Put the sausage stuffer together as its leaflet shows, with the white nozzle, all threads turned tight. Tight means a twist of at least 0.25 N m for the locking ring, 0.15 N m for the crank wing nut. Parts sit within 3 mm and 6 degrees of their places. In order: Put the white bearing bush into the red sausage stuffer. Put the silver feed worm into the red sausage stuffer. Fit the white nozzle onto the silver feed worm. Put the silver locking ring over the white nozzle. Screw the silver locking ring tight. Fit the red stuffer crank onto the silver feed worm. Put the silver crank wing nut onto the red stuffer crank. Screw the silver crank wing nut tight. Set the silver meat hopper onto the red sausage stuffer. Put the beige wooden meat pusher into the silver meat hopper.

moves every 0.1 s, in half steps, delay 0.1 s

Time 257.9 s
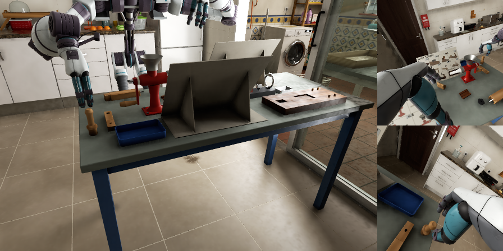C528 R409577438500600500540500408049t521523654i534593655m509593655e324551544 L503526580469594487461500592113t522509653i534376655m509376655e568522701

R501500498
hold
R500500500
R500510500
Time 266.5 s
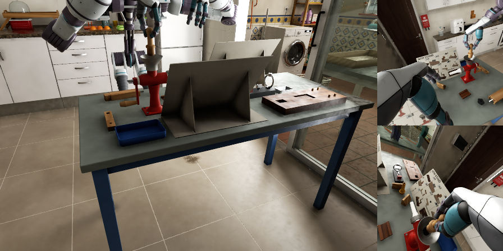C528 R459530493501600501590500455009t521543653i534569654m509576655e348539536 L503526580469594486461501592113t522509653i534376655m509376655e568522701

R508534490513500506500t502529489i497489496m499482492
R499516496t503531487i497488495m498481491
R498508499
R498508499t502529489i497489496m498482492
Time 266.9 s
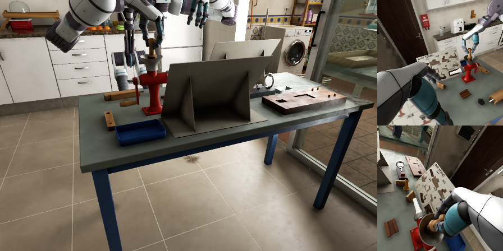C528 R461539491496599511589509456009t521543653i534569654m509576655e351540536 L504526580469594487461500592113t522509653i534376655m509376655e568522701

R501508498t501521492i498492497m499485493
R502506494
R502504494
R501502496498500499500
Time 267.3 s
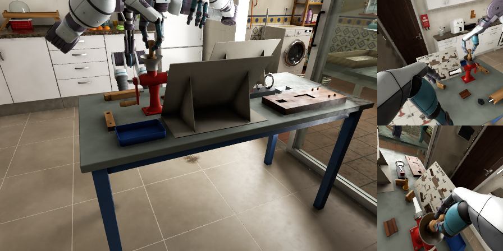C528 R461540491496599511589508456009t521543653i534569654m508576655e351540536 L503526580469594487461500592113t522509653i534376655m509376655e568522701

R497502503491500495500
R494502511484500492500
R492502518478500491500t501523492
R492504518480500491500t502526490i498490496m500483492
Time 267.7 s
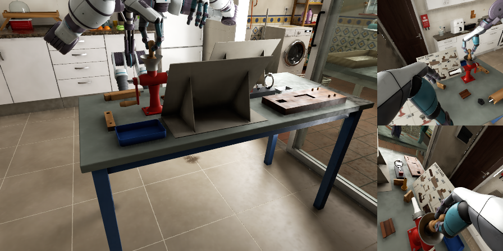C528 R460540491499600505590504456009t521543653i534569654m508576655e348542537 L503526580469594487461500592113t522509653i534376655m509376655e568522701

R494504511487500494500t502529489i497488495m500481491
R499502504t502531488m499481490
hold
Rt501525491i498491496m499483492
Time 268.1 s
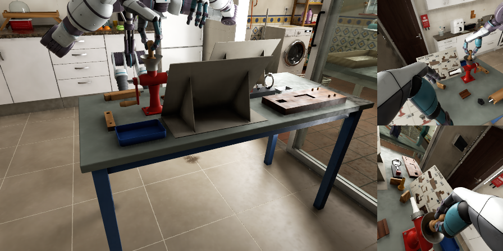C528 R459541493503600495589495456009t521543653i534569654m509576655e342546539 L503526580469594486461500592113t522509653i534376655m509376655e568522701

Rt501520493i498492497m501485493
R500508500
R501518503t501521493
R502526501
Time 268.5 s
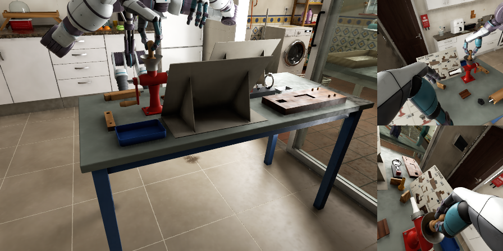C528 R459542493503600495589495456009t521543653i533569654m509576655e342546539 L503526580469594487461500592113t522509653i534376655m509376655e568522701

R502526501
R502518501
Rt501523492m499484492
R501504498t502527490i498491496m499483491
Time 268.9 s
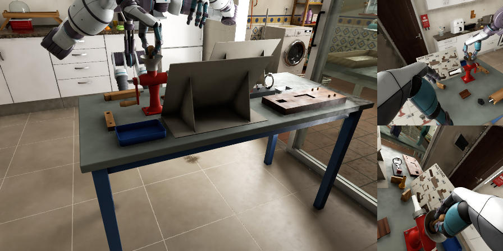C528 R459546494503600495590495456009t521543653i533569654m509576655e342549540 L503526580469594487461500592113t522509653i534376655m509376655e568522701

Rt503530488i498489495m498481490
Rt502524492i498491497m499485493
Rt500508498i499497499m500495498
Rt500499500i500501500m501500500
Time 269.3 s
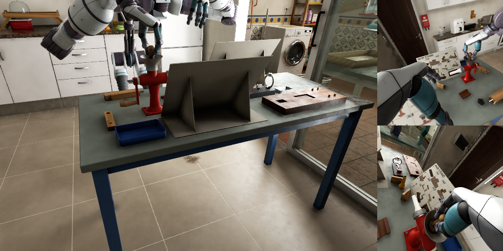C528 R459546494503600495590495456009t521543653i534569653m509576655e342549540 L503526580469594486461500592113t522509653i534376655m509376655e568522701

Ri500501500m500501500
Rt500499500i500502500m500501500
Rm500501500
Rt500498500i500504500m500503500
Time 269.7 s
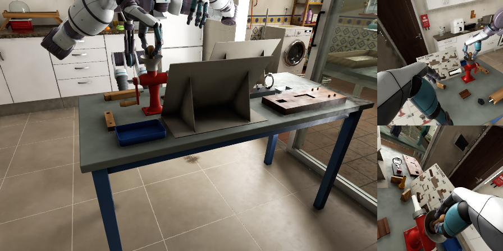C528 R459546494503600495590495456014t521540653i534570654m509578655e342549540 L503526580469594487461500592113t522509653i534376655m509376655e568522701

Rt500494499i500510500m500506499
Rt501489499i500515500m500510499
Rt501489500i500514501m500510500
Rt501490500i500511501m500509500
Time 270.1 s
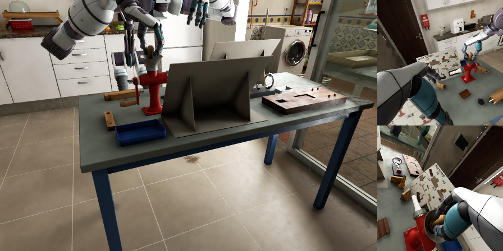C528 R459546494503600495590495456031t521532653i534582654m509586654e341549540 L503526580469594487461500592113t522509653i534376655m509376655e568522701

Rt500495501m500504500
Rm500501500
Rt500499500
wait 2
R500496500
R500474500
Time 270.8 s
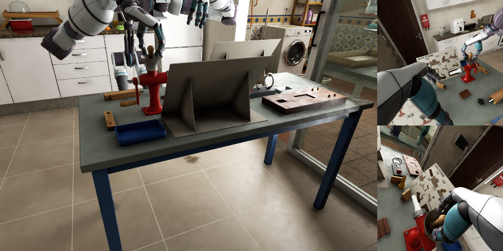C528 R459546494503600495590495456045t521525653i534590654m509591654e341549540 L503526580469594487461500592113t522509653i534376655m509376655e568522701

R500450500
R494436506500502500500
R480440515503506499500
R452456530508516494500
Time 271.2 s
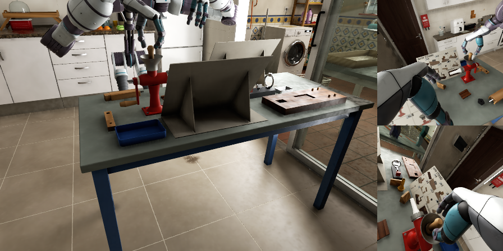C528 R459537494503600495589495455045t521525653i534590654m509591654e343545538 L503526580469594487461500592113t522509653i534376655m509376655e568522701

R425476549511524491500
R408486560512528489500
R403490563514528490500e405520527
R403494563516528490500
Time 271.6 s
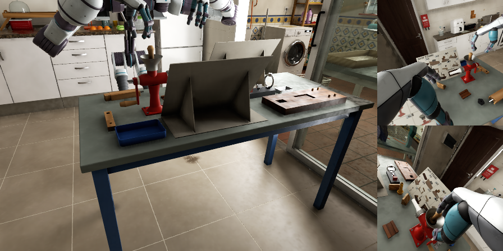C528 R445531504509600501581493441045t521525653i534590654m509591654e331547541 L503526580469594486461500592113t522509653i534376655m509376655e568522701

R404496561516530490500
R405496557516530490500
R403496556516530490500
R403494558515528492500
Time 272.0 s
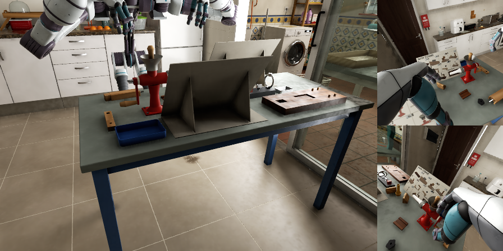C528 R425529517519598507565493424045t521525653i534590654m509591654e310550549 L503526580469594486461500592113t522509653i534376655m509376655e568522701

R403492558515528492500
R405492559516530490500
R412492557513528492500
R446496537509516497500
